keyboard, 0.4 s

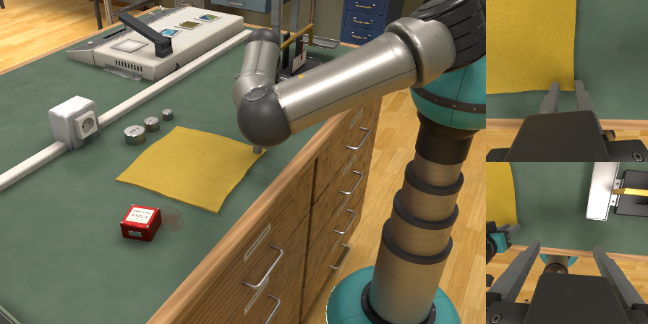R 94 378 1059, 0 100 0, 51 0 86, 80. L 36 580 895, -1 100 0, 42 0 91, 22. Camera 602, 0 57 82, 100 0 0

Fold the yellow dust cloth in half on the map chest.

L> f10
